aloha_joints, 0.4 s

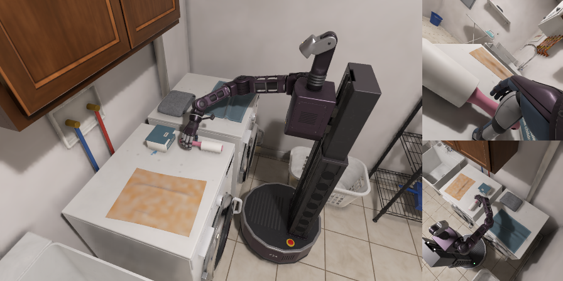R joints 79 6 -90 61 118 -43 -50, 535 171 871, 0 25 -97, 4 97 25, 64, tips 14 -7 103, 17 70 105, 3 70 106, -11 71 102, -23 73 92. Torso joints 603. Camera 168 944 1672, 24 -70 -67, -95 -32 0
[1.375, 0.100, -1.573, 1.064, 2.063, -0.759, -0.873, 0.80, 0.014, -0.007, 0.103, 0.017, 0.070, 0.105, 0.003, 0.070, 0.106, -0.011, 0.071, 0.102, -0.023, 0.073, 0.092, 0.603]

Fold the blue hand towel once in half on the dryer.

[1.465, 0.187, -1.537, 1.207, 2.069, -0.824, -0.806, 0.67, 0.013, 0.005, 0.105, 0.017, 0.070, 0.105, 0.003, 0.070, 0.106, -0.011, 0.071, 0.102, -0.023, 0.073, 0.092, 0.603]
